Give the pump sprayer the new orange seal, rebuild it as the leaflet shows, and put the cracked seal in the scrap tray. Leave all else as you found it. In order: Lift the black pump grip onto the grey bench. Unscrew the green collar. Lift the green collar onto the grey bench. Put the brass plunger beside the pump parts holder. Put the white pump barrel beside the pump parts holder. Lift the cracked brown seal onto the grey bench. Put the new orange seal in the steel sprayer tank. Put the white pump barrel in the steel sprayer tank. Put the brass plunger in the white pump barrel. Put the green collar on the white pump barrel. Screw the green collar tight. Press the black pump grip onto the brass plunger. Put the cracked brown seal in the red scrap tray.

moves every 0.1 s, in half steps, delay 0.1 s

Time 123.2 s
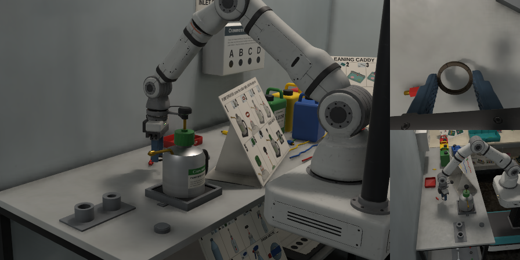C515 R476624626500600500481500402045e530501586

R525492600500506500500
R528496600500506500500
R525496600501506498500
R524498602501508498500
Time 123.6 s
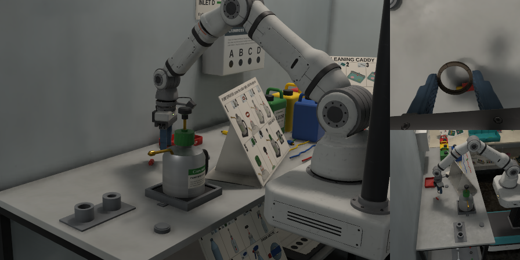C515 R482622648500600499476499403045e535506597

R520500604502508501500
R519502606502506501500
R522504605502506501500
R525508605500506500500
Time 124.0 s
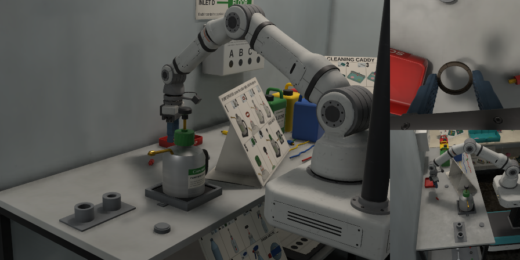C515 R486622671501600500472500404045e538515608

R527510599500506500500
R525510588503506499500
R519508564
R510506541
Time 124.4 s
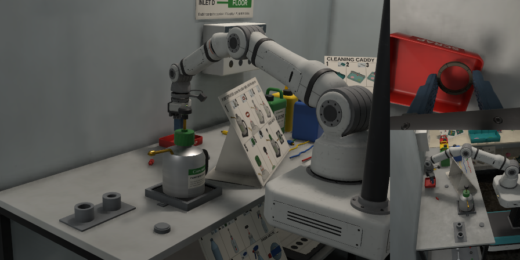C515 R492624691501600500467500405045e541531619

R504502519
R501500506500500500500
hold
hold
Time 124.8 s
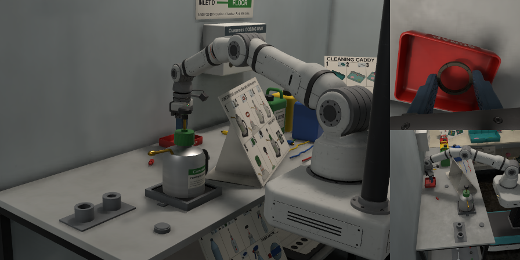C515 R493624695501600500467500405045e542536622

R503508502
R505516503
R504530505
R502538504
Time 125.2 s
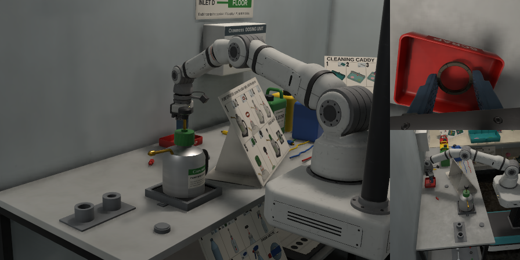C515 R494627695501600500467500405045e542537622

R502536501
R503528499
R501514498
hold
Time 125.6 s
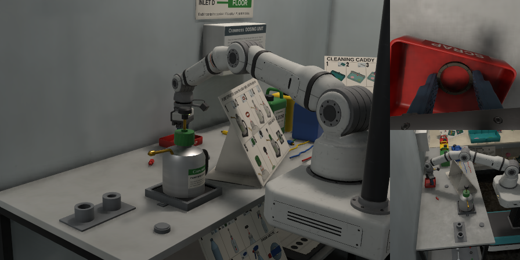C515 R494634695501600500467500405045e542542623

hold
hold
R500500500500500500515
R500500500500500500510
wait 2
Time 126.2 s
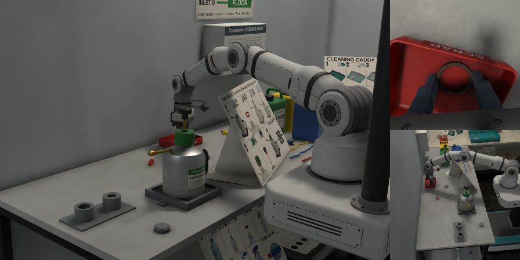C515 R494634695501600500467500405049e542542623

hold
hold
R502468501
R504436498
R509408487
